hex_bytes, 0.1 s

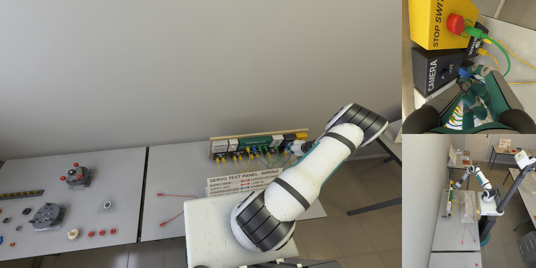R 582 896 546, -4 86 51, -48 43 -76, 21, tips 0 32 88, 12 -7 145, -7 -8 126, -10 8 144, 18 4 103. Base. Camera 1875, 0 80 60, 100 0 0

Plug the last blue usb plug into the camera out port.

8037F8802800800800DDE800800800800800800800800800800800800800800800800800800
